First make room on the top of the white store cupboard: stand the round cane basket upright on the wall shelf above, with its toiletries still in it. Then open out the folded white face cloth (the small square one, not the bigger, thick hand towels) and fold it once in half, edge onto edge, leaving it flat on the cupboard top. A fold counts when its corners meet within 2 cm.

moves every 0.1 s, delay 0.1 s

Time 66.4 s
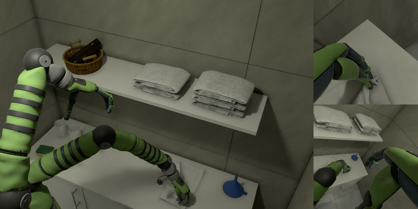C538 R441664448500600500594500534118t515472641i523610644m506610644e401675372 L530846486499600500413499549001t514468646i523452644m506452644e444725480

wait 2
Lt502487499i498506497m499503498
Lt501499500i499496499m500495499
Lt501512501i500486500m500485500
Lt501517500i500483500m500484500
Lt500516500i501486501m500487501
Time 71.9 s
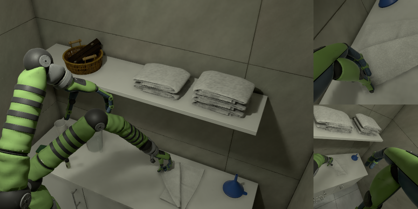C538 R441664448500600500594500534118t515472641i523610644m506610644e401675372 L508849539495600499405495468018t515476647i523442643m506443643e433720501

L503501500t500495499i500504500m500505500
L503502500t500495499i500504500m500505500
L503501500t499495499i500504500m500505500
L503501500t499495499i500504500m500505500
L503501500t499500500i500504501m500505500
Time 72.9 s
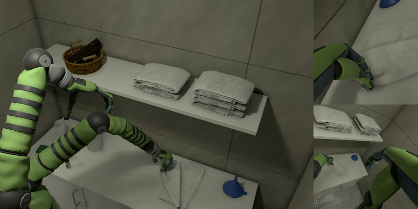C538 R441665448500600500594500534118t515472641i523610644m506610644e401675372 L510849540496600499405496468003t515471646i523454644m506453644e435722499

Lt501484499i498507496m500506498
Lt501483499
Li498508496
hold
L501492497500501500500
L505476492500503499500
L512462487500507498500
L522454483501512495500t501484499
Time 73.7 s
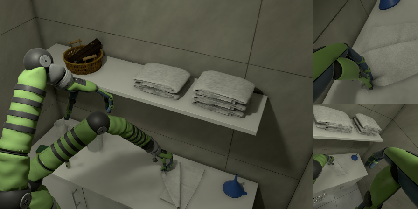C538 R441665448500600500594500534118t515472641i523610644m506610644e401675372 L511846539496600499405496470001t515470646i523454643m507454644e435721497

L531457484502516494500
L539464487502519492500
L545473491501521491500
L548482494500522490500
L549491498500522490500
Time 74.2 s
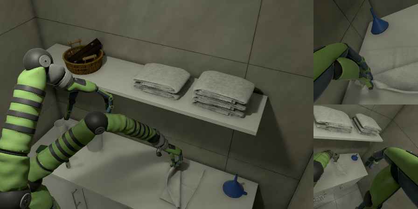C538 R441664448500600500594500534118t515472641i523610644m506610644e401675372 L526831534505600500400505493001t515469646i523454643m507454644e434717494

L550498499499522489500
L550506503499522489500
L550515506498521489500
L546524509498519491500
L540532512498516492500
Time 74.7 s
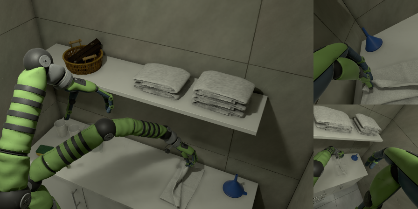C538 R441664448500600500594500534118t515472641i523610644m506610644e401675372 L547832534518598495404518522000t515469646i523454643m507454644e441734501

L530535512499512494500
L520534511499508495500
L511527508
hold
L501507501500501499500
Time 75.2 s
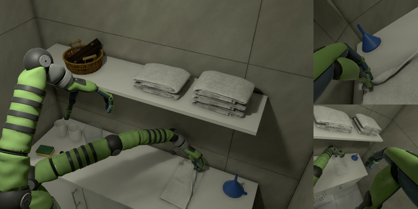C538 R441664448500600500594500534118t515472641i523610644m506610644e401675372 L558845539523597491410525535000t516469646i523454643m507454644e446767509

hold
hold
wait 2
Lm499504498
Lt500489499i499504497m499501498
Lt500501501i500493500m500491500
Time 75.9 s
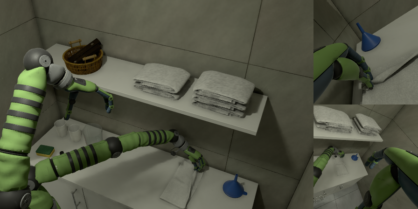C538 R441664448500600500594500534118t515472641i523610644m506610644e401675372 L558846539524597491410525536000t515469646i523454643m506454644e445772510

Lt500513500i500483500m500483500
Lt500517500i500482501m500482501
Lt499517499i500486500
Lt499512499i500495500m500495500
hold
